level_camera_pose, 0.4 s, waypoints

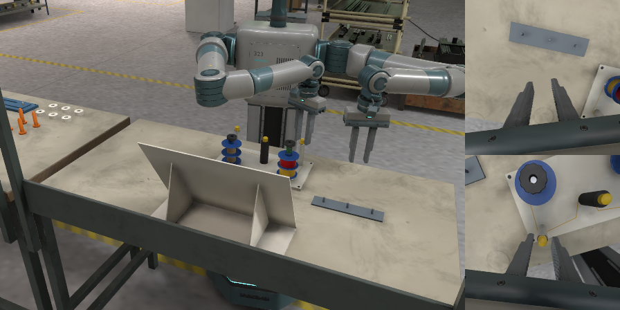R 262 670 1338, 0 100 0, -65 0 76, 34. L 412 648 1166, 0 100 0, -100 0 5, 34. Base. Camera 787, 1 48 88, 100 -2 0
R565667585500600500435500576034 L603662542500600500400500505034 B500500500

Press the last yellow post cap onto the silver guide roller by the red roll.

R560652587500600500434500575034
